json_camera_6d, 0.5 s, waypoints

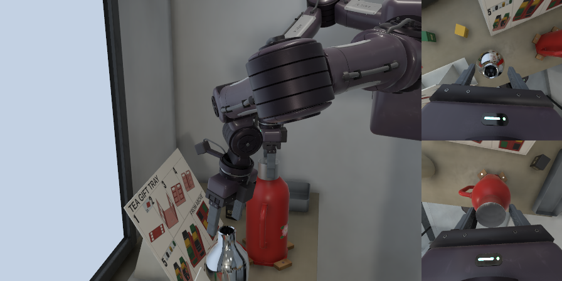R 163 74 1250, 2 94 33, 1 -33 94, 78. L 31 173 961, -15 88 45, 65 -26 72, 75. Base. Camera 761, -1 -94 -33
{"right": {"position": [0.163, 0.074, 1.250], "rotation": [-1.000, 0.016, 0.018, 0.012, -0.329, 0.944], "gripper": 0.078}, "left": {"position": [0.031, 0.173, 0.961], "rotation": [-0.749, -0.395, 0.532, 0.646, -0.258, 0.718], "gripper": 0.075}, "base": [0.000, 0.000, 0.000]}

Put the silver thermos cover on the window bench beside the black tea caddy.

{"right": {"position": [0.162, 0.075, 1.250], "rotation": [-1.000, 0.017, 0.018, 0.012, -0.329, 0.944], "gripper": 0.028}, "left": {"position": [0.030, 0.173, 0.961], "rotation": [-0.749, -0.395, 0.532, 0.646, -0.258, 0.718], "gripper": 0.075}, "base": [0.000, 0.000, 0.000]}
